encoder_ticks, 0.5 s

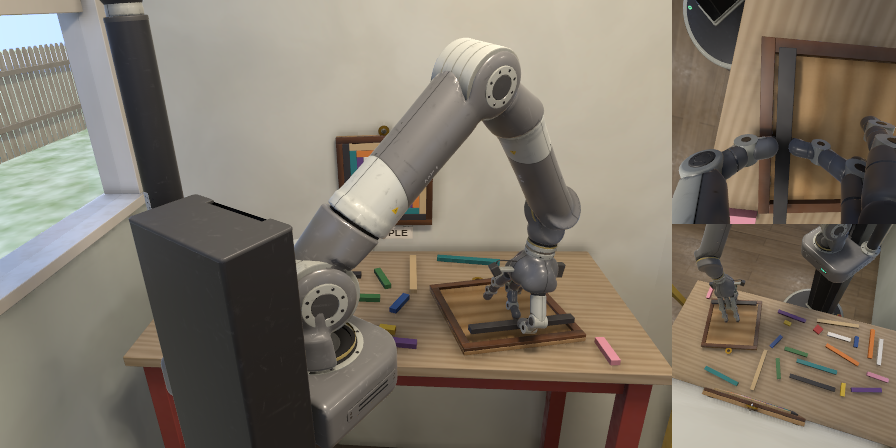R joints 28 40 13 103 -16 50 -76, 561 -124 900, -7 14 -99, 67 74 6, 12, tips 0 -19 158, 30 105 171, 0 16 160, -30 105 171. Torso joints 805. Base. Camera -383 -481 1573, 66 63 -40, 67 -74 -6
2362,2506,2196,3225,1864,2620,1181,12,0,-19,158,30,105,171,0,16,160,-30,105,171,805,0,0,2048

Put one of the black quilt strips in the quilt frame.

2354,2513,2187,3244,1868,2568,1209,0,0,-17,157,30,105,171,0,13,159,-30,105,171,805,0,0,2048
